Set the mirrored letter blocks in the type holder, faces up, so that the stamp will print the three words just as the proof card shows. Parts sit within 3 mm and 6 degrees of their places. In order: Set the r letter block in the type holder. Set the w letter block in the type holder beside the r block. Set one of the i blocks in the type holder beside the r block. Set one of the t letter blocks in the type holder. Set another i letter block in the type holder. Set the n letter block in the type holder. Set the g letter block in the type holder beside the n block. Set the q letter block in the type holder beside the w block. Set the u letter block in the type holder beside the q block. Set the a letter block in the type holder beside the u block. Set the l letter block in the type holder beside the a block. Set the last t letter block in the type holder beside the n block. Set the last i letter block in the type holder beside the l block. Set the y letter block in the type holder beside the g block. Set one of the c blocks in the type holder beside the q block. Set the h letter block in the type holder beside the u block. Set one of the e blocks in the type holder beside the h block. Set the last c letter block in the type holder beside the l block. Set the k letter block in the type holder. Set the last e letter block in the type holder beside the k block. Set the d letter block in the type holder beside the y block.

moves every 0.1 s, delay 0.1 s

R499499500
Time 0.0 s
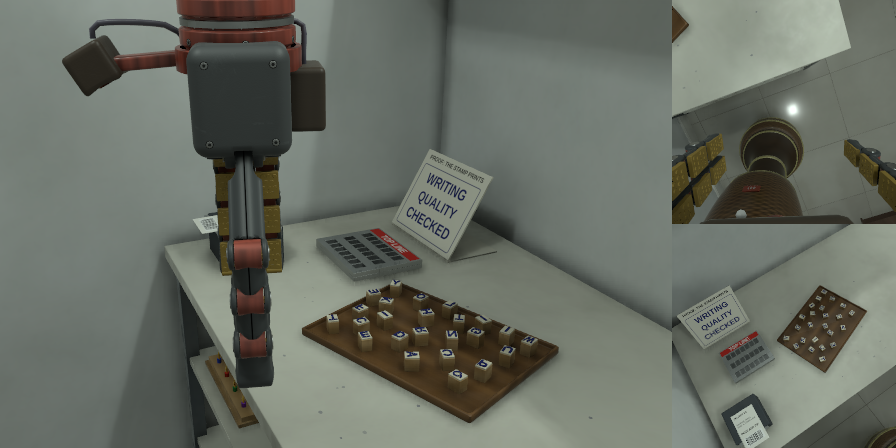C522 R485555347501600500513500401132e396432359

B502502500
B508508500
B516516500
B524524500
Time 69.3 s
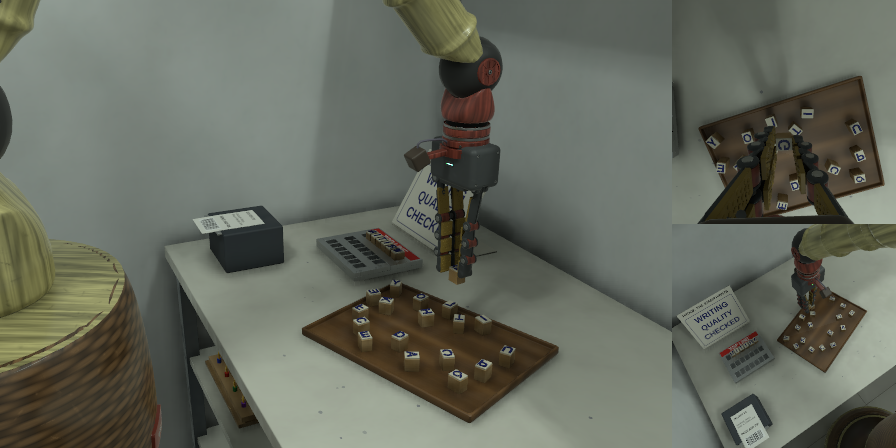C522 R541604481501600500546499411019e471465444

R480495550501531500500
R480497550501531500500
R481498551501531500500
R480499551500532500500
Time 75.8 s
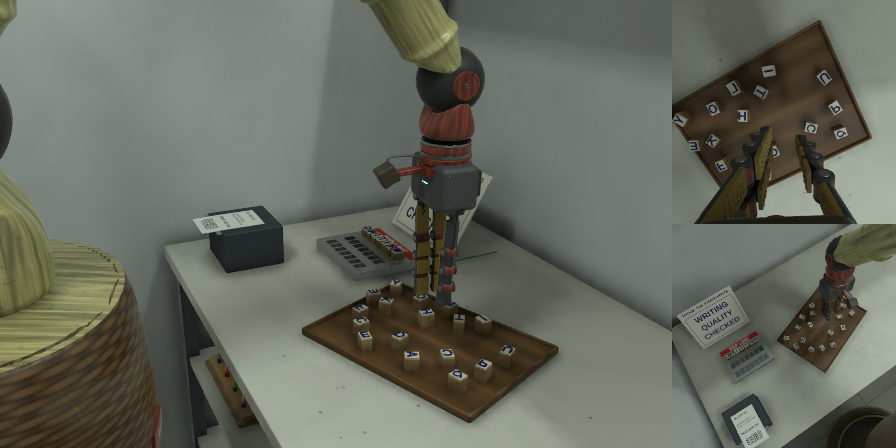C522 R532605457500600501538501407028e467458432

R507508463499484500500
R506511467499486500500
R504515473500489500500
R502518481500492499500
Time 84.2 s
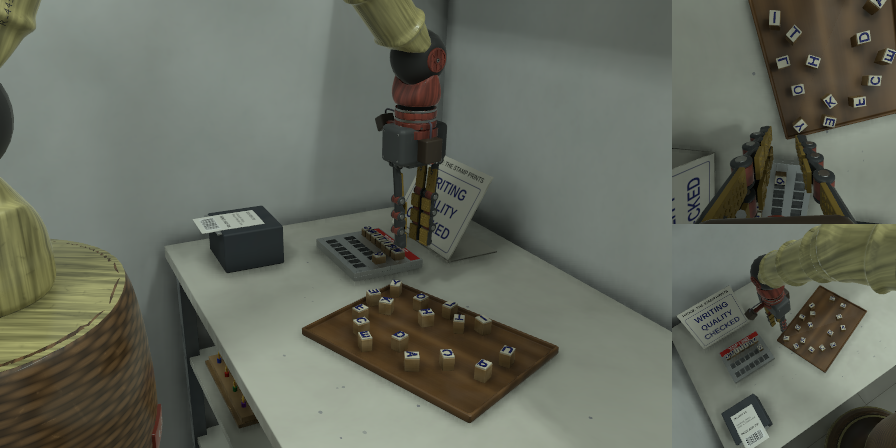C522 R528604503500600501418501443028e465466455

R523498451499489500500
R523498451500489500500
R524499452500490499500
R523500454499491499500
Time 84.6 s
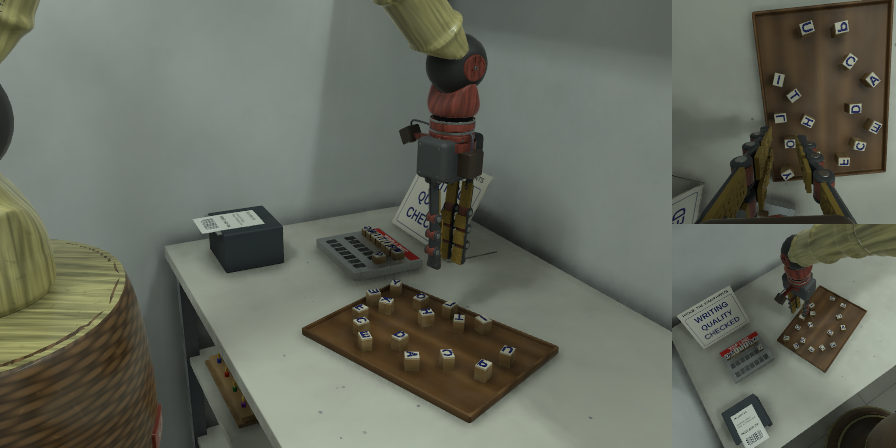C522 R539604483500600501428500431028e470465445

R522501456499491500500
R520503459499491500500
R519506462500492499500
R516510466500493499500
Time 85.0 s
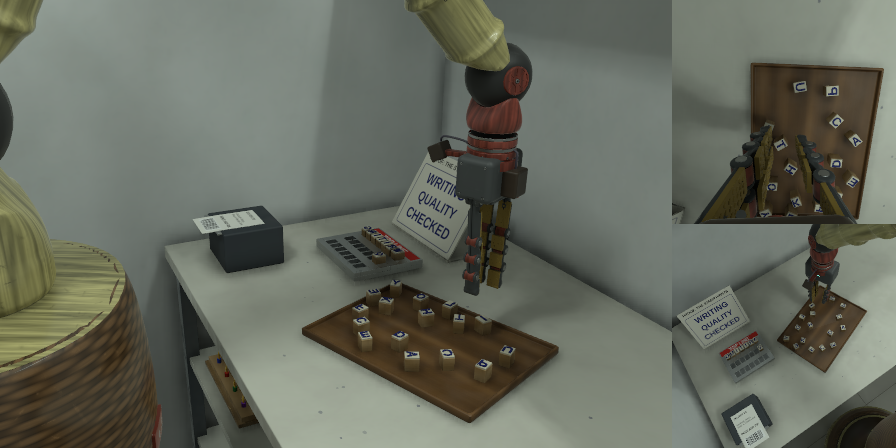C522 R549605465500600500438500422028e476466436

R513513471500494499500
R510517478499495500500
R506518486
R502517492
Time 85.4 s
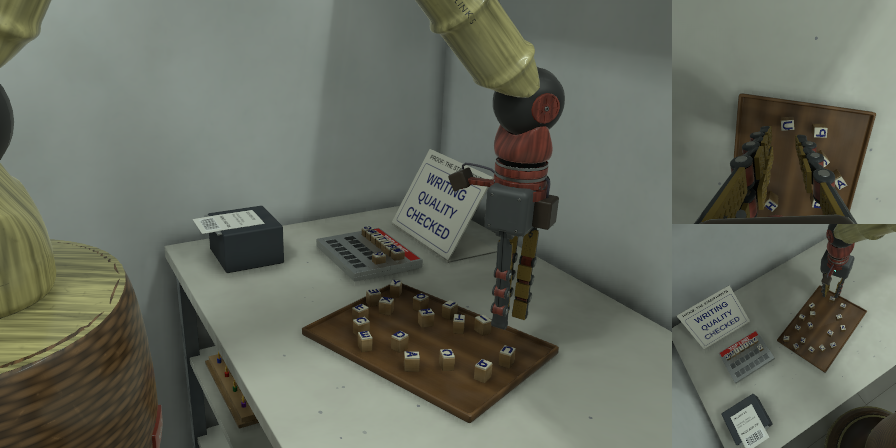C522 R555611453500600501445500416028e481470431

R501512496500499499500
R500507498
R499502499
hold
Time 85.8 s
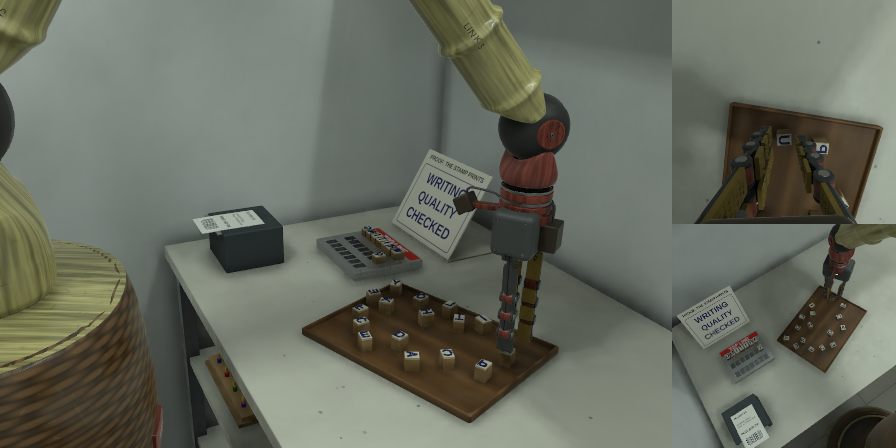C522 R556618451500600500446500416028e484474430

hold
R499502499
R499506499
R498509499
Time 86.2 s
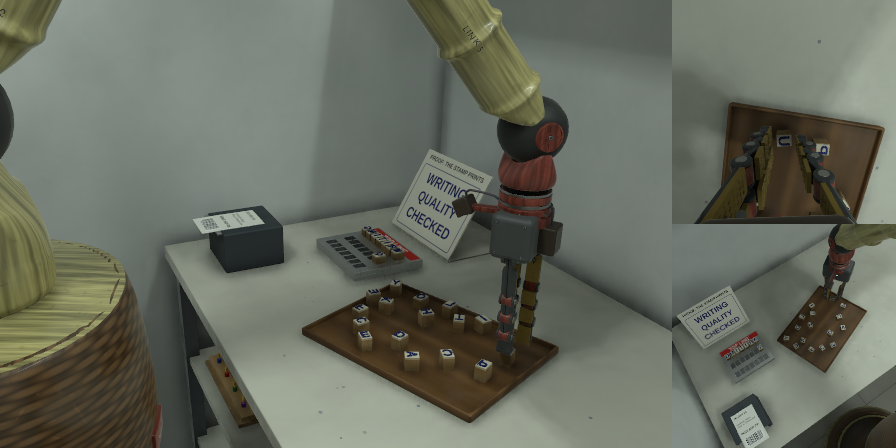C522 R556619451500600500446500416028e484475431

R499508499500500500481
hold
R499500499
hold
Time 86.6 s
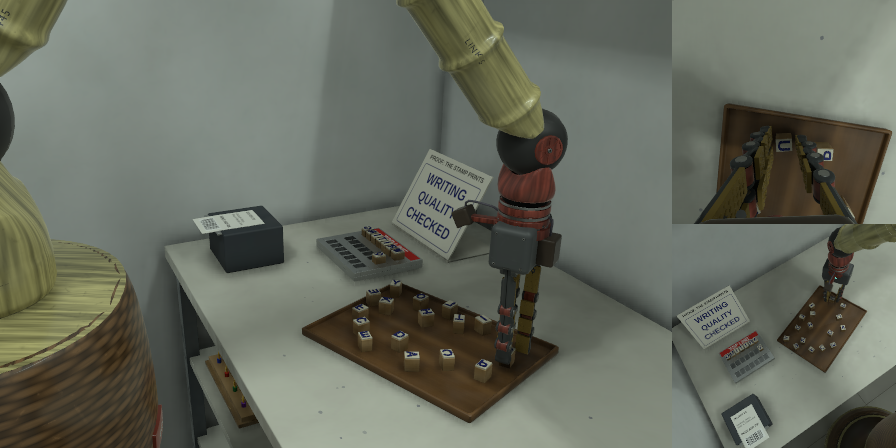C522 R556622451500600500446500416028e486477431

hold
hold
hold
hold
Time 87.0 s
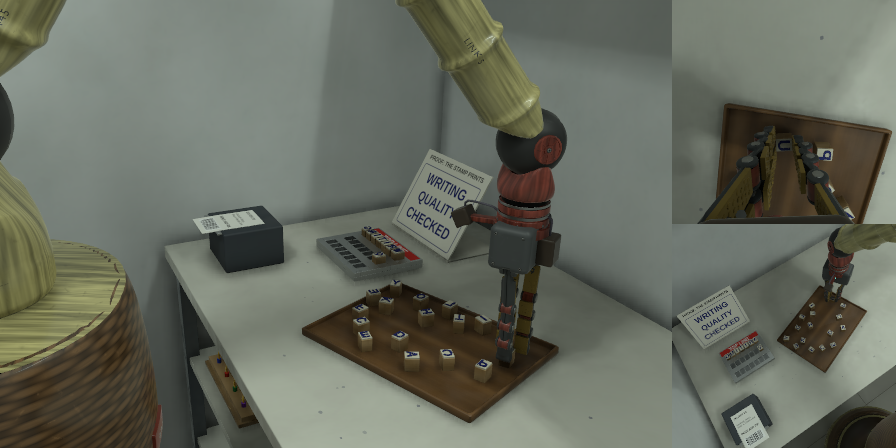C522 R556622451500600500446500416019e486477431

R499497499
R499490499
R498480500500499500500
R496468505500494500500
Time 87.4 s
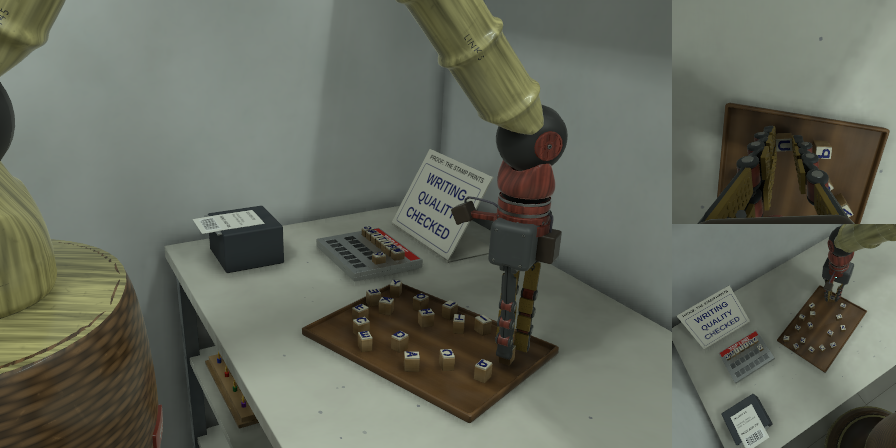C522 R556620451500600500447500415019e485476431

R492462513500488500500
R486465525500477500500
R480474536500467500500
R478483542500462501500
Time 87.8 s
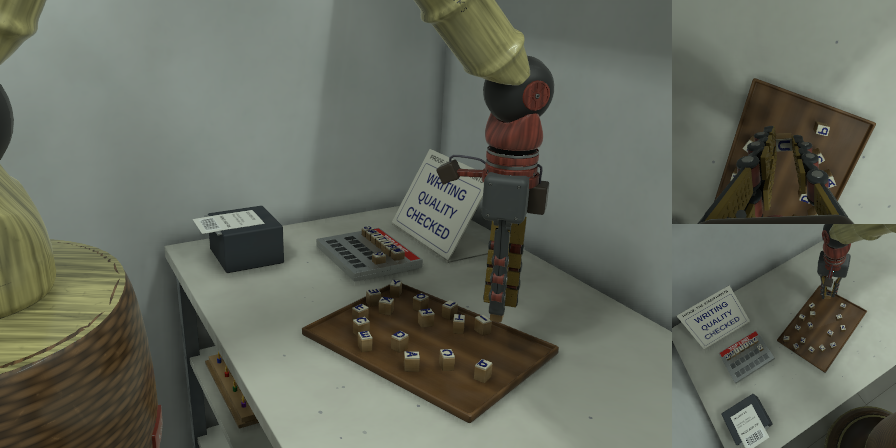C522 R552606459501600500469500405019e478467433

R478490543500460501500
R478495542501460501500
R477497541501461501500
R476498542501461500500
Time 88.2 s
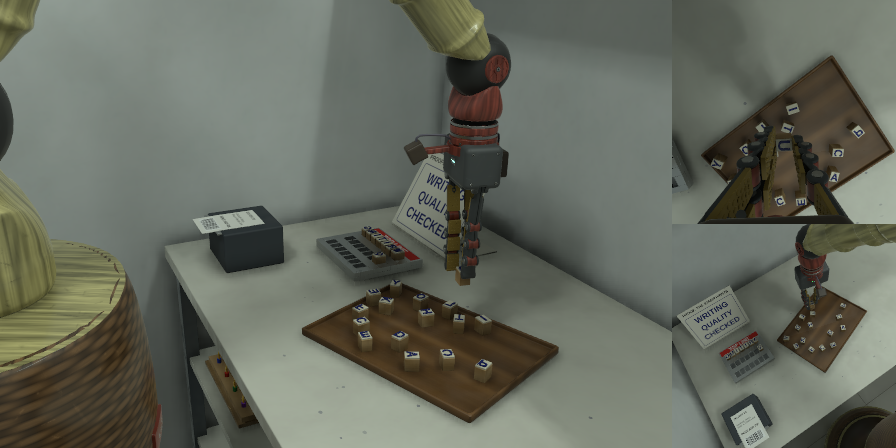C522 R542603477500600499526499403019e472464441

R476498542501460500500
R476498542500460500500
R477498543500461500500
R477499543500461499500
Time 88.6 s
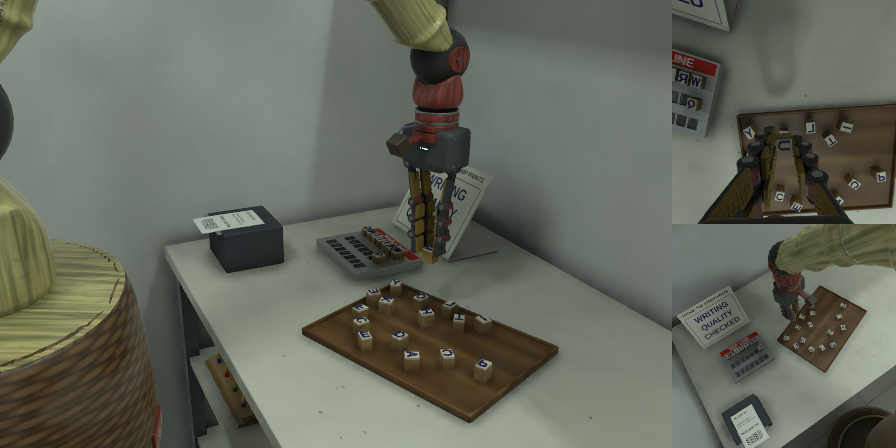C522 R533603496501600499575499434019e467464450

R476499542500461499500
R476499541500461499500
R477500540501462500500
R479503538501464500500
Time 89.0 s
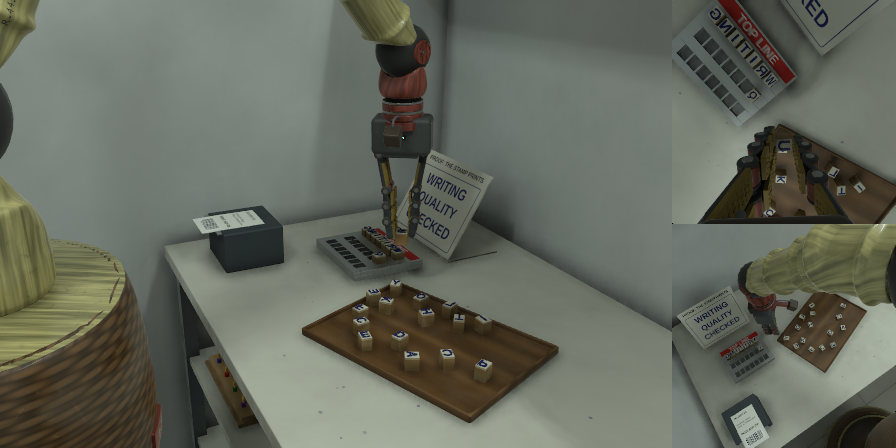C522 R523603514503600499599497485019e462465460

R481506534501467499500
R483509529501472499500
R486510524501477499500
R490514515501484499500
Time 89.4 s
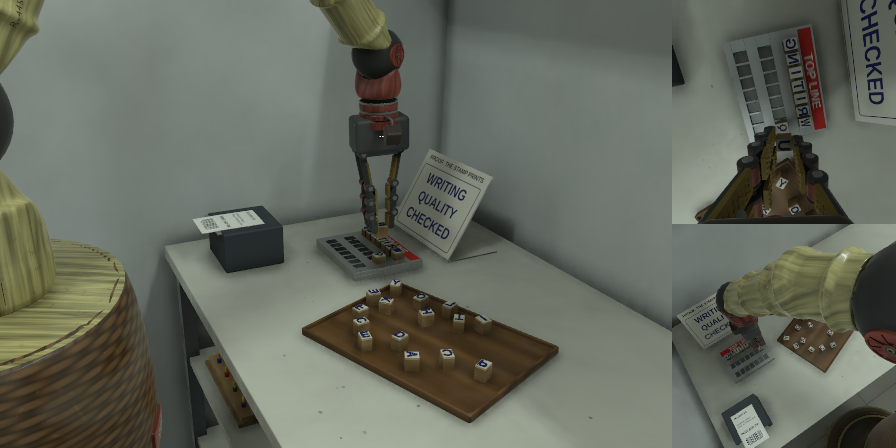C522 R515607528504600500595496530019e458469468

R494516508502491499500
R497514502
R499509500
R499503499
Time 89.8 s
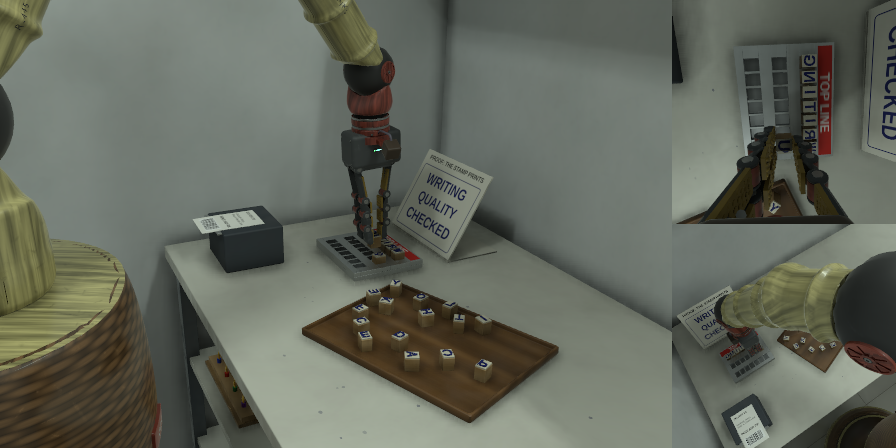C522 R513614532505600502591495541019e459473471

R499500499
hold
hold
R499499499500499500500
R499501499
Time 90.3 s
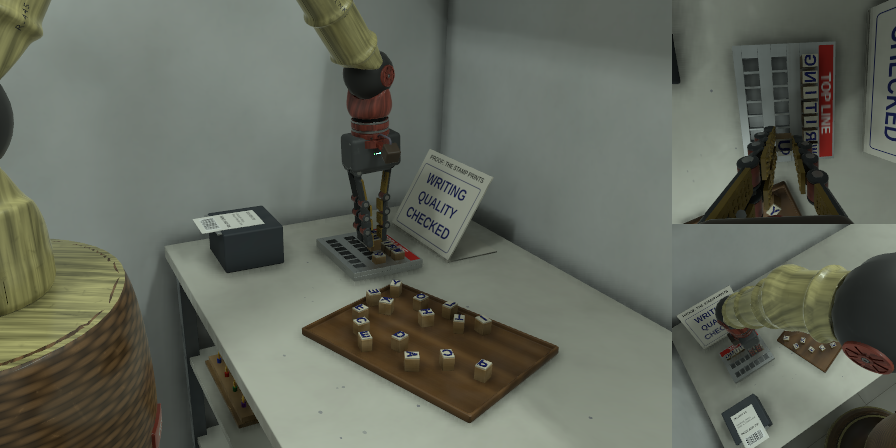C522 R513614532505600502591495541019e459474472

R498503499500499500500
R498504499
R499504499
R499504499
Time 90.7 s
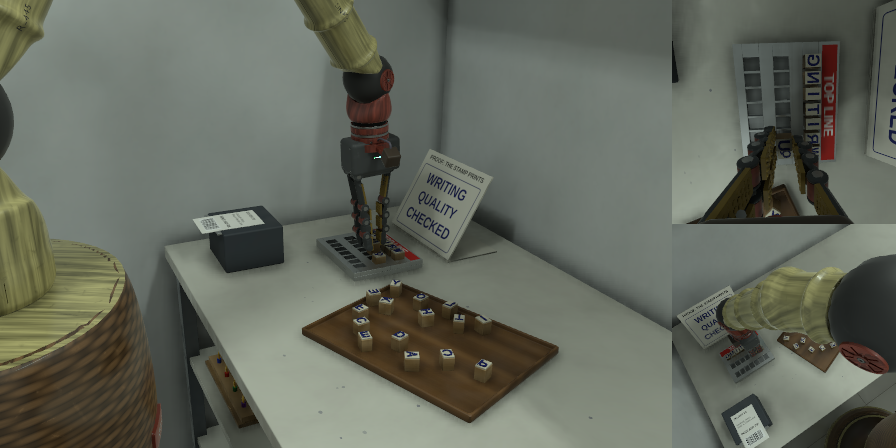C522 R513616532505600502590495542019e459475472

R499504498
R499504498
R499503499
R499503499499500501500
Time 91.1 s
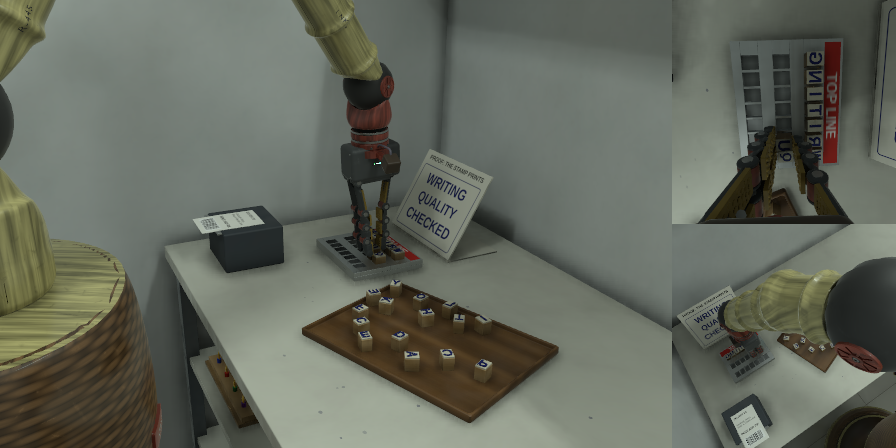C522 R513619532505600502590495542019e460476473

R500502499499500503500
R500502499499500504500
R500501499499500503500
hold
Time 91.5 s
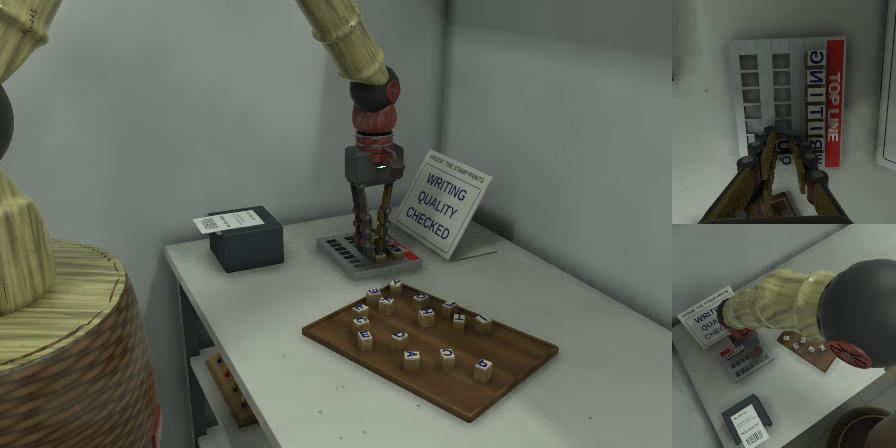C522 R513621532501600501591499542019e462479474

R499499499
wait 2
R499499499500500500515
R499499499500500500505
hold
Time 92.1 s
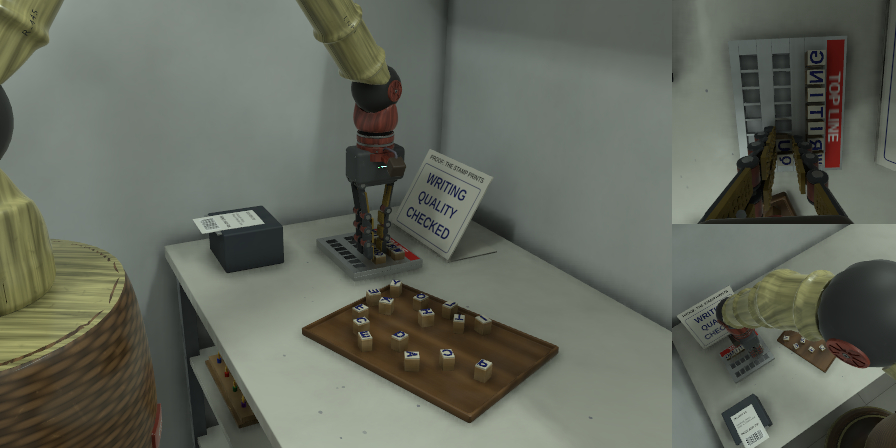C522 R513621532500600500591500542019e462479474

hold
hold
hold
hold
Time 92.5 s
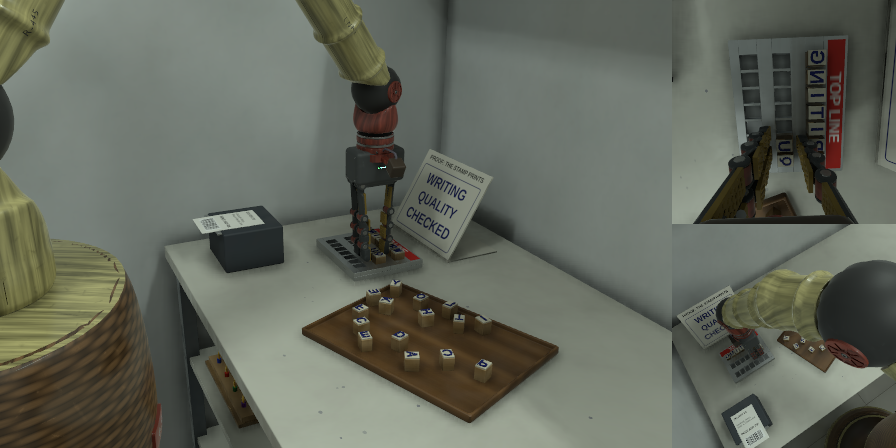C522 R513621532500600500591500542030e462480474

hold
R499494499
R499486499
R500476495500501500504
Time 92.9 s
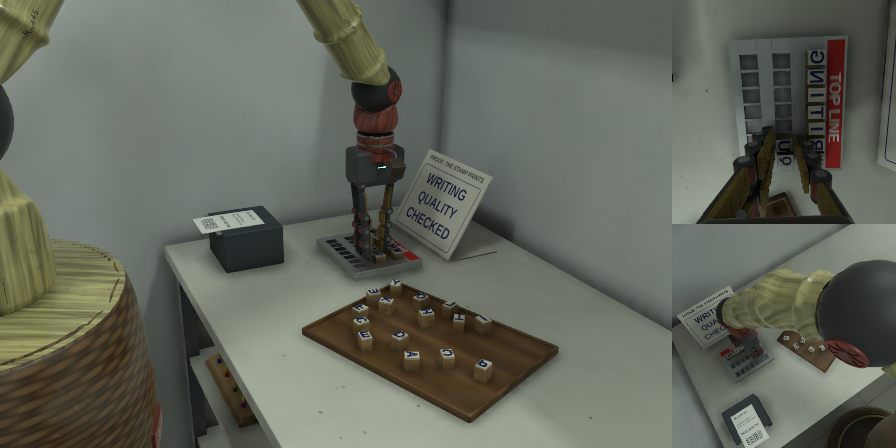C522 R513620532500600500591500542024e462479474

R501467486500502500500
R502465474500504500500
R504472461500506500500
R505482452500508500500
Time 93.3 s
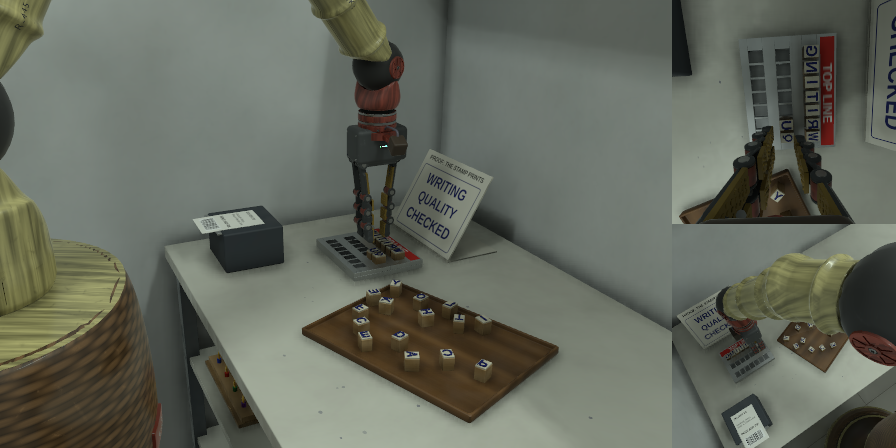C522 R514609527500600500592499539025e459470468

R505490447499508500500
R505494447499508501500
R505496447499509500500
R505498446499509500500
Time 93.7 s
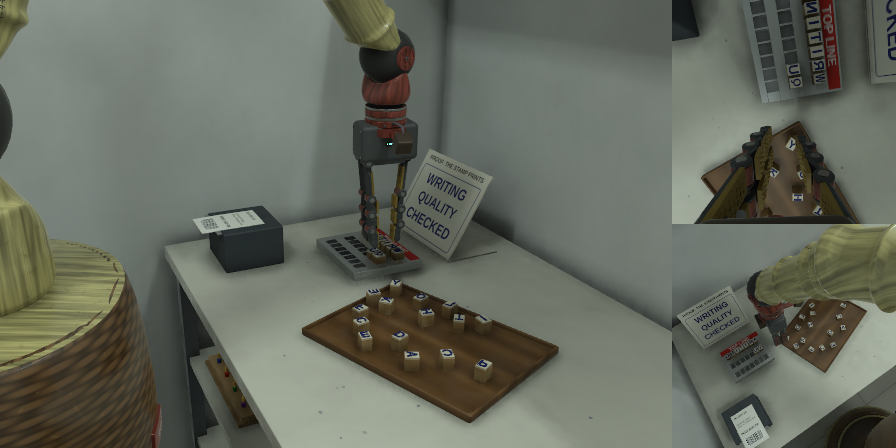C522 R517604506500600501596500529028e459462456

R504498446499509500500
R505498446500508500500
R505499447500508500500
R505500449499508500500
